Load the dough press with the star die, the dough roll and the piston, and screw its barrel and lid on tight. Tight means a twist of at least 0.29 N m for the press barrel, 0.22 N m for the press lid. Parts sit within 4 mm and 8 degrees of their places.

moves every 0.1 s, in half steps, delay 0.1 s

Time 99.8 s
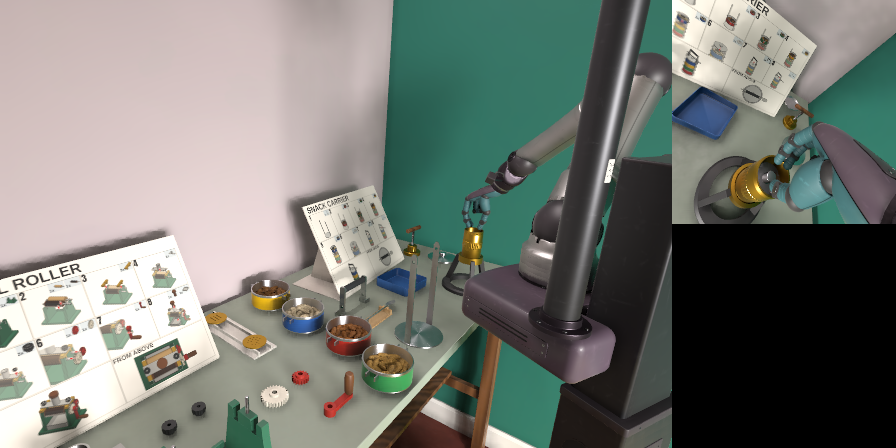C517 R609592557500600500439500579019t515530625i523563625m507565625r490541563l478539557e652489470

R468476567500502500500r500500502l501500502
R457490592
R449506612
R447516622500502500500
R444520625
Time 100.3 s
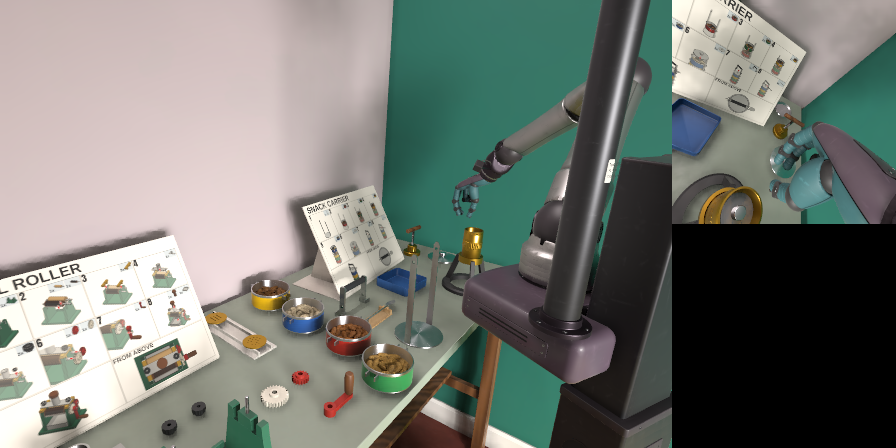C517 R602588572500600500440500580019t515530625i523563625m506564625r490541566l479539560e646492480

R446526623502504500500
R445534619
R447546619502504500500
R445552621
R443554621
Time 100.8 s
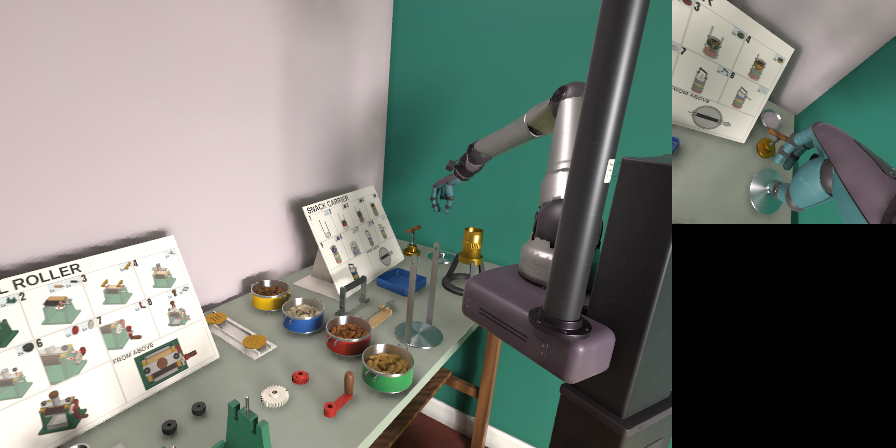C517 R590594600500600500441500581019t515530625i523563625m506564625r490541566l479539560e633509506

R441554620502502500500
R445554611502504500500
R454554596
R467552571
R479546544
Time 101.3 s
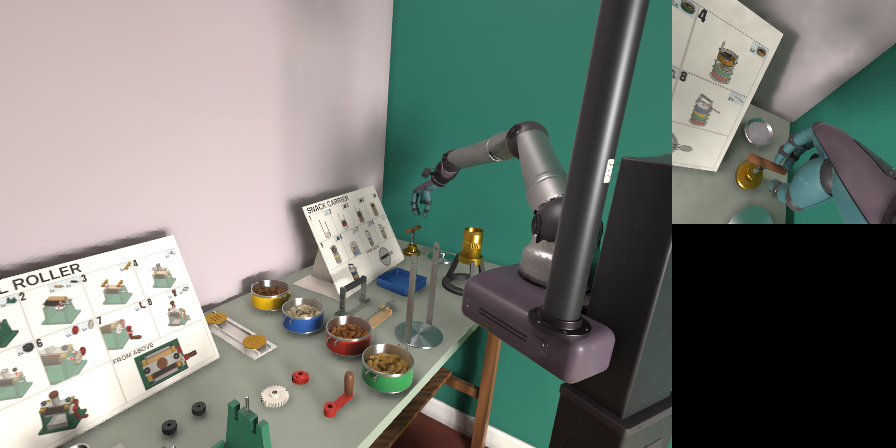C517 R579604622500600499443501582019t515530625i523563625m506564625r490541566l479539560e620529520

R491532523
R498518509
hold
hold
R500500498
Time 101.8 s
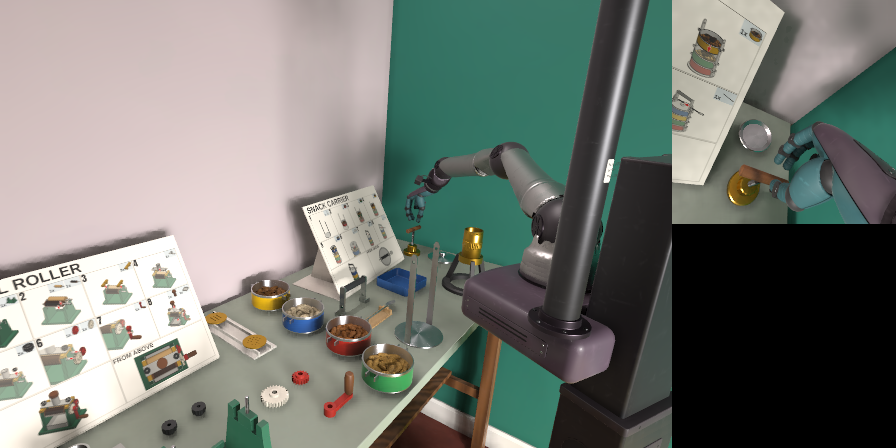C517 R576611628500600500443500582019t515530625i523563625m506564625r490541566l479539560e614540524

hold
hold
hold
R502498498
R502496500
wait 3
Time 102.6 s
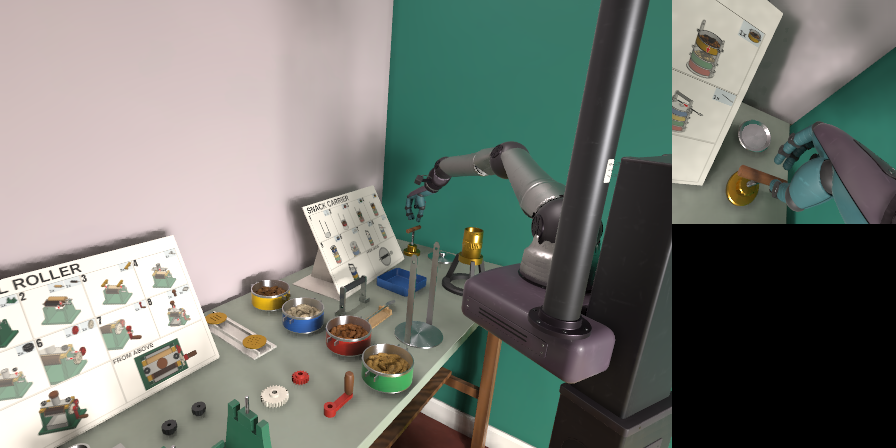C517 R576610629500600500443500582019t515530625i523563625m506564625r490541566l479539560e614540524

hold
Rt500496501i500506502m500502501r500499501
Rt500483502i500520503m500513502r500497512l500499504
Rt500469501i499532501m499528502r499508538l500501525
Rt500464498i497532498m498533501r496544554l497524546
Rt500473496i498524496m498525500r498568542l492558540
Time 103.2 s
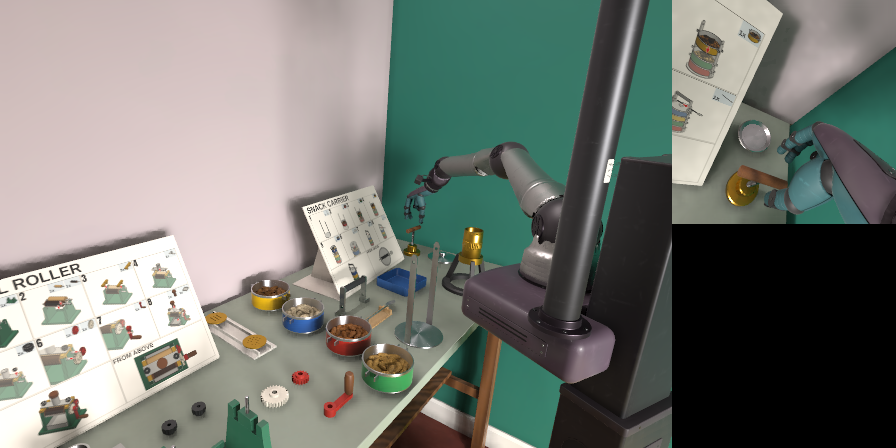C517 R576610629500600500443500582073t515502627i523594628m506588628r489547604l479539585e614540524

Rm498518498l492563518
Rr501526501l496538500
Rm500505498r500509498l500515495
Rm500502499r500504499l501505498
Rl500505497
